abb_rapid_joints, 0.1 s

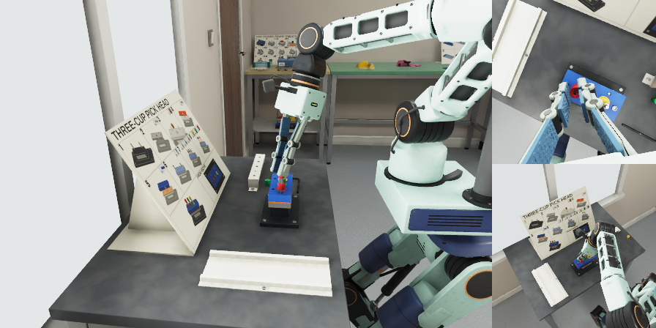R joints -101 49 -115 132 64 73 104, 381 137 988, 26 20 -94, 58 -81 -1, 14. Torso joints 280. Camera 389 923 1314, 9 -92 -38, -100 -8 -2
MoveAbsJ [-100.6,49.4,-114.5,132.2,64.0,73.4,103.7], vmax, fine, tool0;
g_MoveTo 14.4;
Set_torso [280.2];

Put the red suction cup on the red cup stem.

MoveAbsJ [-100.6,49.4,-114.7,132.0,63.8,73.6,103.8], vmax, fine, tool0;
g_MoveTo 28.6;
